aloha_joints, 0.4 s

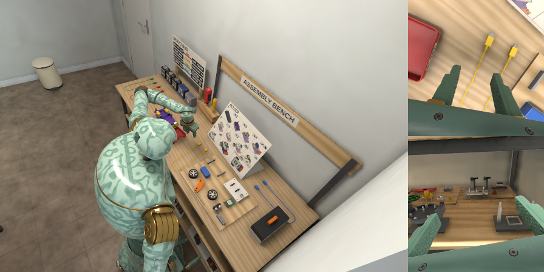R joints -19 39 -58 83 36 79 113, 207 -217 734, 96 26 -7, 27 -94 19, 110. L joints 65 85 -66 134 -139 99 54, 366 374 990, 20 9 -98, 57 -82 5, 45. Torso joints 353. Base. Camera 40 -531 2033, 28 61 -74, 94 -32 9
[1.129, 1.485, -1.153, 2.331, -2.435, 1.725, 0.940, 0.41, -0.339, 0.682, -1.021, 1.451, 0.620, 1.371, 1.976, 1.00, 0.353, 0.000, 0.000, 0.000]

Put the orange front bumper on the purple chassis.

[1.242, 1.155, -1.223, 2.269, -2.427, 1.887, 1.158, 0.41, -0.337, 0.679, -1.022, 1.444, 0.618, 1.372, 1.979, 1.00, 0.355, 0.000, 0.000, 0.000]
